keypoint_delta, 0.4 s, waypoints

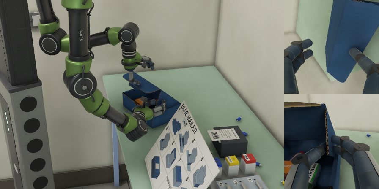R 86 930 1600, 71 -3 70, 70 0 -71, 0, tips 0 -8 144, 12 6 146, -12 7 146. L 9 818 1662, 46 78 43, -57 63 -52, 74, tips 0 45 146, 12 -46 147, -12 -46 146. Base. Camera 1043, 0 48 87, 100 0 0

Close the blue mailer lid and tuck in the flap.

R501499500499503501499503501t500523486i500481490m500480490 L513531508489507490499509498t500503499i500500500m500501500 B500500500
